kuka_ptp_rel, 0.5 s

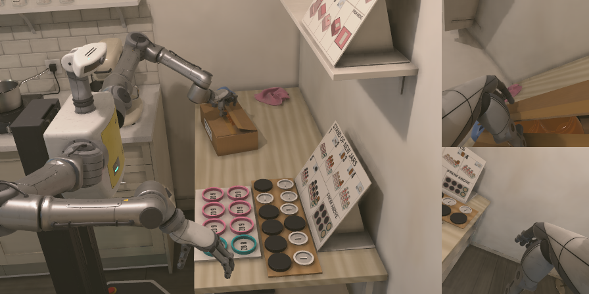R joints 83 123 -87 116 -87 48 -156, 446 -515 252, 0 0 -100, 99 -17 0, 104, tips 9 -10 133, 25 112 135, 6 113 135, -11 113 131. L joints 36 105 -58 114 -154 58 -76, 518 638 122, 28 29 -91, -66 -64 -41, 29, tips 15 -19 122, 17 -83 124, 6 -47 81, -11 -43 71. Torso joints 718. Base. Camera 539 -1391 1101, -3 86 -50, 100 1 -5

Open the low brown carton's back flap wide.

L: PTP_REL {A1 1.40, A2 0.01, A3 0.04, A4 -6.04, A5 9.63, A6 -8.73, A7 -11.16}
L: GRIP(29.1)
